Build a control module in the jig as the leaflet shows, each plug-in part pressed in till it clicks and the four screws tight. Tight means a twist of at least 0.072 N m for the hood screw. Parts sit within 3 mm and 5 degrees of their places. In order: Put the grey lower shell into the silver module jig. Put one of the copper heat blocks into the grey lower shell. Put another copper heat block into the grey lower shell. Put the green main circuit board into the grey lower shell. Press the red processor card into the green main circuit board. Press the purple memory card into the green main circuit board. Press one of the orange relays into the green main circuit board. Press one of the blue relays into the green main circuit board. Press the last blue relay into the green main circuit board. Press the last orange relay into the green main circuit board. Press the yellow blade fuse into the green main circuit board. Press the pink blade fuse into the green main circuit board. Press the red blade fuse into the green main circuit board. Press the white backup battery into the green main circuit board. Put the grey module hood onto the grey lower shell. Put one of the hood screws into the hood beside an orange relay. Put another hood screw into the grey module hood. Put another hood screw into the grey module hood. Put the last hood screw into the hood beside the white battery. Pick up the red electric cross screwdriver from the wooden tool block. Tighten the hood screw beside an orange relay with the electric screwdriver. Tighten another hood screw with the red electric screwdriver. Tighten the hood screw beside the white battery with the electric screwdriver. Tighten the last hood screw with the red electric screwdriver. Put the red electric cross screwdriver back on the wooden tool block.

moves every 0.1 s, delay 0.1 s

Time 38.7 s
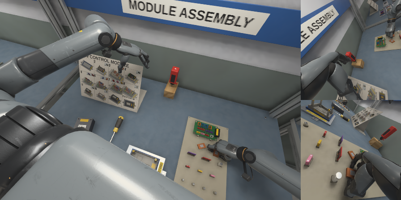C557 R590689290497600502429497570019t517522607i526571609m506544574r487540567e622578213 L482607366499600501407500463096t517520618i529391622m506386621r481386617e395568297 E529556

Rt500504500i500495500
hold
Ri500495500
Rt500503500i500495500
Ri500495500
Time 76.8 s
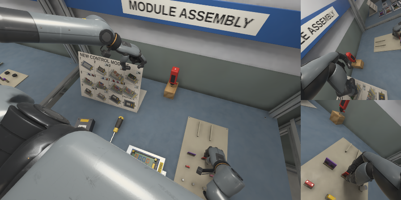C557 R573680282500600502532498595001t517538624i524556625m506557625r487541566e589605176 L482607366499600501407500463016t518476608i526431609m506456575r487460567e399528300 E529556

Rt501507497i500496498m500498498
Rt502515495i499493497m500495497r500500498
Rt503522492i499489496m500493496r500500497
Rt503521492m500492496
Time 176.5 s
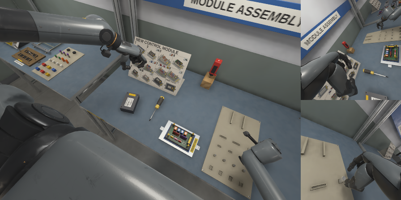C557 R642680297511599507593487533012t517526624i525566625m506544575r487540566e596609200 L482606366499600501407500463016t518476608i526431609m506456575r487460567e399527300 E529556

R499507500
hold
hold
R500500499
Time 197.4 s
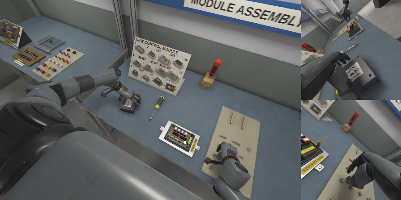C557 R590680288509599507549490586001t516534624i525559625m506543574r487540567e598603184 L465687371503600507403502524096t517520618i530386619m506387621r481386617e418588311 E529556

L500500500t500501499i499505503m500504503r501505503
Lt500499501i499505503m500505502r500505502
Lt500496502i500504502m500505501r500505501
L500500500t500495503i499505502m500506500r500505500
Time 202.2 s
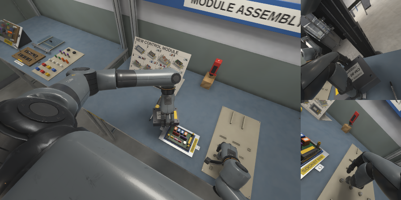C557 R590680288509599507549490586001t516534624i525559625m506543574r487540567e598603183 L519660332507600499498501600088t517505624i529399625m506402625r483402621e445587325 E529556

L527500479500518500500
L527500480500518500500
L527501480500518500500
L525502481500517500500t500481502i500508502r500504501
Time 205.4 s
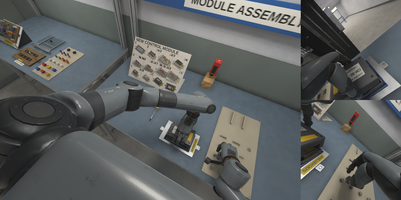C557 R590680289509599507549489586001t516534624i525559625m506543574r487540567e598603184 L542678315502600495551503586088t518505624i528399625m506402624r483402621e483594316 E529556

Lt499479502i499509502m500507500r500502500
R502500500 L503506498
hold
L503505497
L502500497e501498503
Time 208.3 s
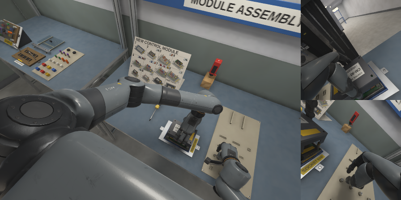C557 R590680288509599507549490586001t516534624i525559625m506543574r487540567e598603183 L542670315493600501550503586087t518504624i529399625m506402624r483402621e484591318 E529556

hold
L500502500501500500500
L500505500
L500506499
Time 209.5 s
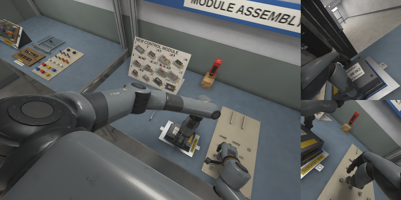C557 R590680288509599507549490586001t516534624i525559625m506543574r487540567e598603183 L543680314493600502551502586087t518504624i529399625m506402624r483402621e488593313 E529556

Lt500480502r500503500
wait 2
L500501499t500490501i500505501m500504500r500502500
Lt501500500i500501500m500501500r500500501
L500500500t500501500i500499500m500499500r500499500
Lt500501500i500498499m500498500r500498500
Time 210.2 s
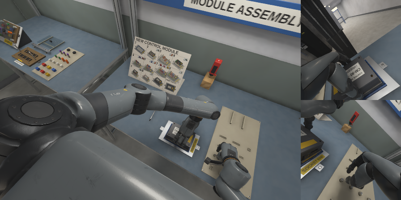C557 R590680288509599507549490586001t516534624i525559625m506543574r487540567e598603183 L543681315493600502551502586089t518505624i528399625m506401624r483402621e489593313 E529556

Lt500501500i500498499m500497500r500497500
Lt500501500i500498499m500497500r500497500
Lt499508497i501491496m500491499r499491499
Lt499508497i501493497m500491499r499492498
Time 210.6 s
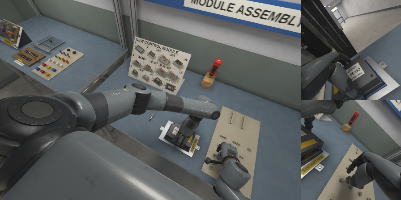C557 R590680288509599507549490586001t516534624i525559625m506543574r487540567e598603183 L543681315493600502551502586094t518508623i529397624m506398624r482398621e489593313 E529556

Li500496498
hold
hold
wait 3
L500489499
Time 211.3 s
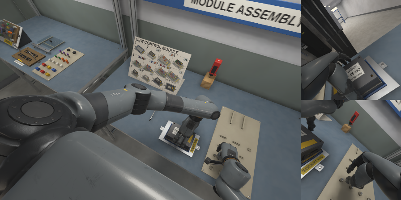C557 R590680288509599507549490586001t516534624i525559625m506543574r487540567e598603183 L543681315493600502551502586096t517516620i529391621m506390623r482390619e489593313 E529556

L500477499
L499467501e486489517
L497463501500498500500e484487519
L491469503500491500500
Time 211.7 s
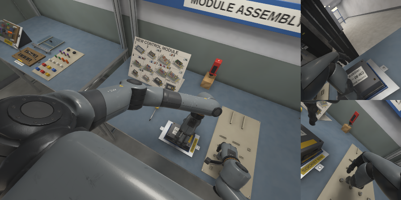C557 R590680288509599507549490586001t516534624i525559625m506543574r487540567e598603183 L543672315493600502551502586096t517516620i529391621m506390623r482390619e484591317 E529556

L484480505499486500500
L480491506498483500500
L480498506498482500500
L481500507498482499500
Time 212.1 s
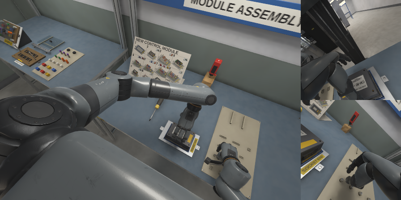C557 R590680288509599507549490586001t516534624i525559625m506543574r487540567e598603183 L537662316494600500534502594096t517516620i529391621m506390623r482390619e471589323 E529556

L481500507498482499500
L481500507499482499500
L481501506499482499500
L481501506498482499500
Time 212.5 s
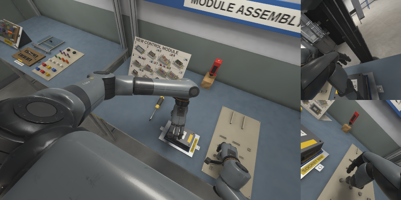C557 R590680288509599507549490586001t516534624i525559625m506543574r487540567e598603183 L529662319495600497507503600096t517516620i529391621m506390623r482390619e457590324 E529556

L480501507498482500500
L480501507499482500500
L480501506499482499500
L480501506499482498500
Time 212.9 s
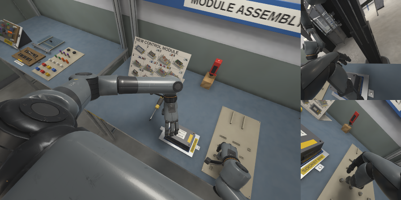C557 R590680288509599507549490586001t516534624i525559625m506543574r487540567e598603183 L520663321498600494479505598096t517516620i529391621m506390623r482390619e442590322 E529556

L480501506500482499500
L480501506500482499500
L481501506499482499500
L481501506499482498500e472490490
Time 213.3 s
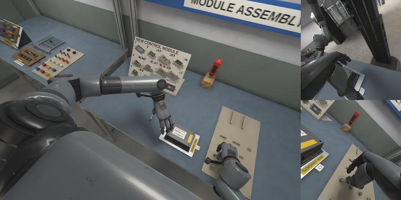C557 R590680288509599507549490586001t516534624i525559625m506543574r487540567e598603183 L512663324501600493453506588096t517516620i529391621m506390623r482390619e428588318 E529556

L480501506500482498500
L480501506500482499500
L481501505499482499500
L480501505500482498500
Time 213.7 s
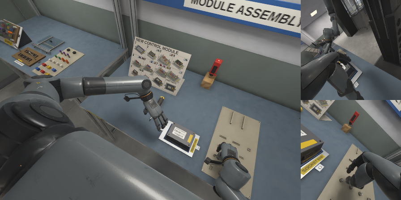C557 R590680288509599507549490586001t516534624i525559625m506543574r487540567e598603183 L504664326505600494431508572096t517516620i529391621m506390623r482390619e416584312 E529556

L480501506500483498500
L481501506500483499500
L481502506500482499500
L481502506500482498500
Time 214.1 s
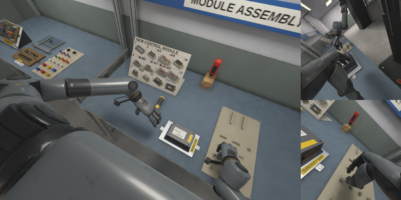C557 R590680288509599507549490586001t516534624i525559625m506543574r487540567e598603183 L496664329509599495414510551096t517516620i529391621m506390623r482390619e406578306 E529556

L481501506500482498500
L480500505500482499500
L481502505501482499500
L481506505501482499500e489485491
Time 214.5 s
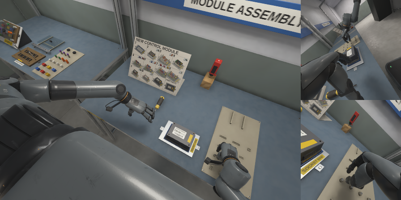C557 R590680288509599507549490586001t516534624i525559625m506543574r487540567e598603183 L488664331512599498405512528096t517516620i529391621m506390623r482390619e398572300 E529556

L482511505500483498500e492491492
L488518504500489499500
L493524503500494500500
L497527501
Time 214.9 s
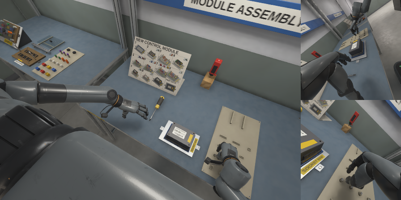C557 R590680289509599507549489586001t516534624i525559625m506543574r487540567e598603184 L480669334514599502401514502096t517516620i529391621m506390623r482390619e395568296 E529556

L499527499
L500522499
L500515500501500500500
L500508500
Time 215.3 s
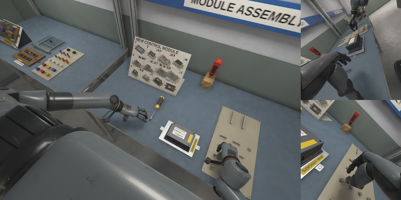C557 R590680288509599507549490586001t516534624i525559625m506543574r487540567e598603183 L479680334514599501401514500096t517516620i529391621m506390623r482390619e397578294 E529556

hold
hold
hold
Rt500498500i500503500m500500501
Rt500489502i501514502m500501512
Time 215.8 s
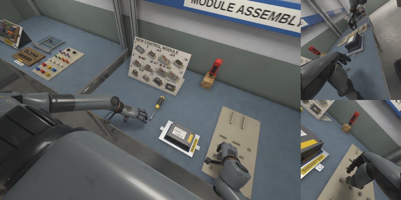C557 R590680288509599507549490586001t516534624i525559625m506543574r487540567e598603183 L479682334514599502401514500096t517516620i529391621m506390623r482390619e398579294 E529556

Rt500473502i503530502m500511531
Rt501461500i503536500m500540546
Rt501464497i503533496m500560537
Rm500546519
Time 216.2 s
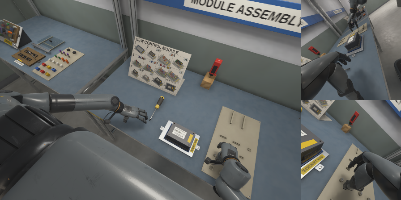C557 R590680288509599507549490586044t516510626i527587628m506554606r487540567e598603183 L479682334514599502401514500096t517516620i529391621m506390623r482390619e398579294 E529556

Rm500529502
Rt500496499m500511499
hold
Rm500503500
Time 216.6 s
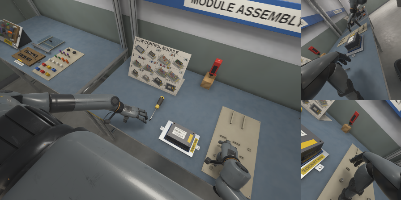C557 R590680288509599507549490586096t517488622i529606623m506604625r487540567e598603183 L479682334514599502401514500096t517516620i529391621m506390623r482390619e398579294 E529556

E492502
E470506
E437513
E404520
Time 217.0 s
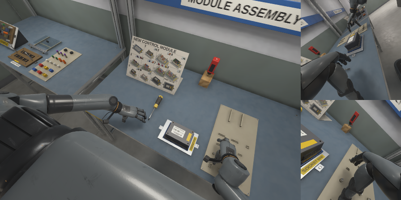C557 R589680290509599507548490587096t517487622i529606623m506607625r487540567e599602185 L478682334514599503401514498096t517516620i529391621m506390623r482390619e397579292 E528556

E380525
E371527
E378526
E402521
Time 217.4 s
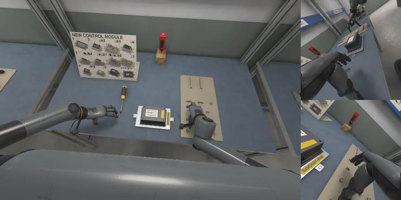C562 R558678321505599510509490599096t517487622i529606623m506607625r487540567e609601229 L438680316512599508410514459096t517516620i529391621m506390623r482390619e381577246 E504561

E437514
hold
hold
hold
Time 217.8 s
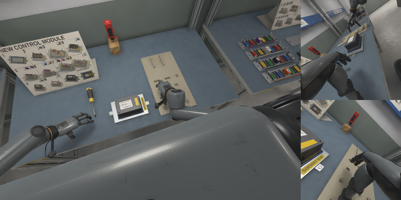C567 R517676337501599511468490594096t517487622i529606623m506607625r487540567e601599273 L410679285508599512434514426096t517516620i529391621m506390623r482390619e385576197 E481566

hold
hold
hold
R500503500t500502501i500495501m500498500
R500505500t500507502i499489501m500493500
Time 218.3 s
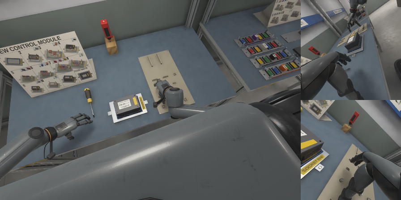C567 R516676337501599511467490594096t517487622i529606623m506607625r487540567e601599275 L409679284507599512435514425096t517516620i529391621m506390623r482390619e386576196 E480566

R500506500t500511502i499485501m500488500
R500507500t500510501i499487500m500488500
R500508499t500512500i499488500m500488500
R500508499t500510500i499488500m500488500
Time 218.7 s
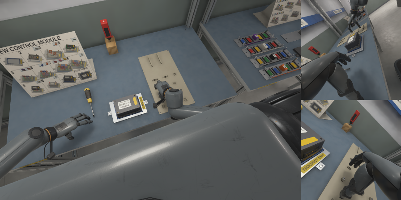C567 R516679337501599511467490594077t517499624i527589625m506595625r487540567e600600274 L409679284507599512435514425096t517516620i529391621m506390623r482390619e386576196 E480566

R500508500t500510500i499488500m500488500e498501502
R500507500t500511500i499488500m500488500
R500506500t500510500i499488500m500488500
R500507500t500510500i499488500m500488500
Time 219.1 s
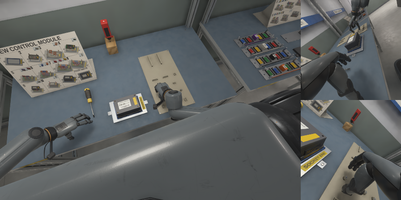C567 R516682337501599511467489594053t517509624i526576625m506582625r487540567e599601275 L409679284507599512435514425096t517516620i529391621m506390623r482390619e386576196 E480566

R500507500t500509500i500495500m500488500
R500506501t500510500i499494500m500488500
R500503501t500511500m500495500
R500501500t500502500i500498500
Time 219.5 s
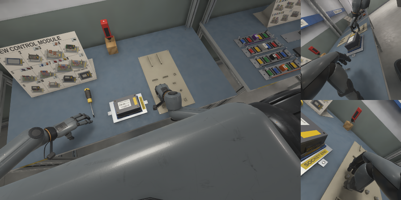C567 R516686337501599511467490594026t517523624i525565625m506565625r487540567e597602274 L409679284507599512435514425096t517516620i529391621m506390623r482390619e386576196 E480566

Rt500505499i500496499m500496499r500500499
Ri500499500m500498500r500500501
Rt500505499i500498499m500499499r500500501
R500503500t500509498i500496499m500497499r500500498
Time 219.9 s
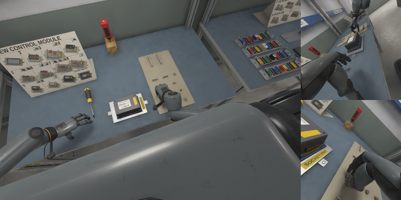C567 R516686337501599511467490594017t517528623i525562625m506562624r487540567e597603274 L409679284507599512435514425096t517516620i529391621m506390623r482390619e386576196 E480566

R499506500501499500500t499500500i500501500m500500501r500500499
R499507500t500501500i500501500m500499500
R499506500t500504499i500499500m500497499r500500499
Rt500499500i500501500m500500499r500500501
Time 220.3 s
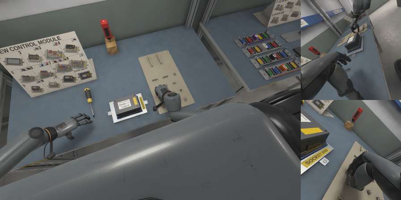C567 R516688337501599512466489593013t517531623i525561624m506562624r487540566e596603274 L409679284507599512435514425096t517516620i529391621m506390623r482390619e386576196 E480566

Rt500503500i500499500m500499500r500500499
Rt500497501i500502500m500503501r500500501
Rt500498501i500502501r500500501
R501500500
hold
R501501500
hold
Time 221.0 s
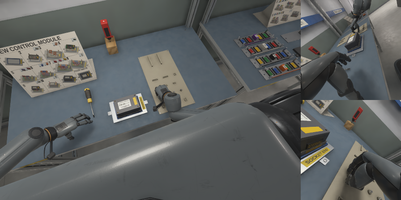C567 R516689337500599512466489593015t517532623i525563625m506563624r487540567e596604273 L409679284507599512435514425096t517516620i529391621m506390623r482390619e386576196 E480566

hold
R501501500t500504500i499494499m500495500
hold
Ri499494500m500495500
Rt500504500i500496500m500495500
Ri500496500m500495500
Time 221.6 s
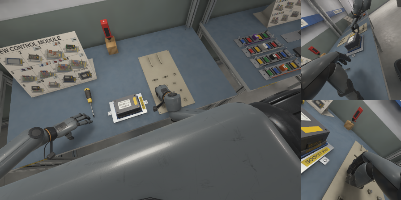C567 R516689337501599512466489593006t517535623i524558624m506558624r487540567e596604274 L409679284507599512435514425096t517516620i529391621m506390623r482390619e386576196 E480566

Rt500503500i499494500m500495500
Rt500501500i500499500m500499500
Rt500504498i500498498m500498498r500500498
Ri500499498r500500497
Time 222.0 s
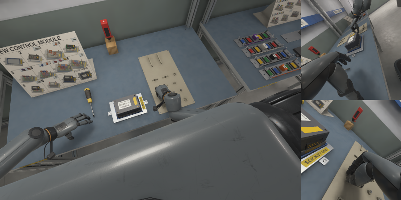C567 R516688338500599512466488593002t517536624i524555625m506555625r487540567e596604273 L409679284507599512435514425096t517516620i529391621m506390623r482390619e386576196 E480566

Rt500506499i500496499m500496499
Rm500496499r500500497
R500500499r500500497
R500499499
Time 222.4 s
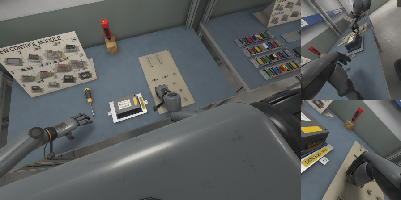C567 R516689338501599512466488593000t517538623i524555625m506555625r487540564e596604273 L409679284507599512435514425096t517516620i529391621m506390623r482390619e386576196 E480566

R500496500
R500492500r500501498
R500485500
R499476500
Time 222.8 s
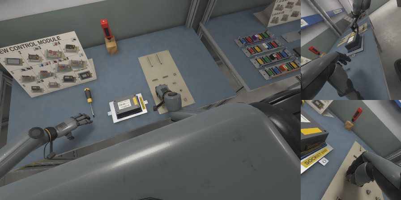C567 R516687337501599512466489593000t517538624i524554625m506555625r487540561e597603273 L409679284507599512435514425096t517516620i529391621m506390623r482390619e386576196 E480566

R489473498e503495507
R473476494e491504509
R459480492e478514509
R450484490e468520508
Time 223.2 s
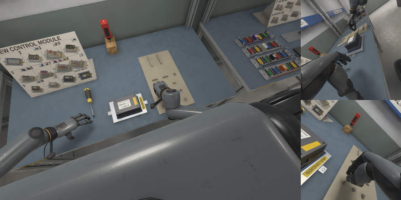C567 R510676336500599512466489593000t517538624i524553625m506554625r487541560e597602276 L409679284507599512435514425096t517516620i529391621m506390623r482390619e385576196 E480566

R445487489e461522508
R444488488e457521508
R446488489e455518507
R448487489e455514506
